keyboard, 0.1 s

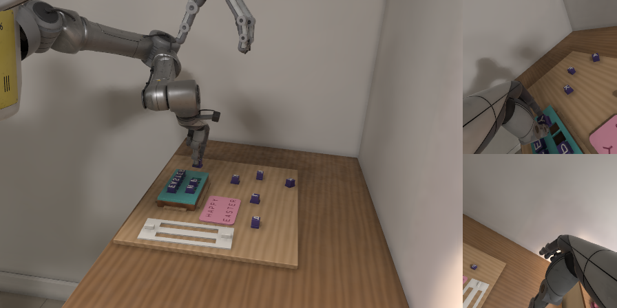R -24 109 931, 0 100 0, 96 0 -27, 104, tips 9 -10 133, 25 112 135, 7 113 135, -11 113 131. L -54 491 1331, 0 100 0, -23 0 -97, 6, tips 16 -34 134, 17 -65 136, 7 -48 68, -11 -47 60. Base. Camera 1431, 3 33 94, 100 -9 0

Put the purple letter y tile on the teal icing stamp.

L> f4 q2 x6
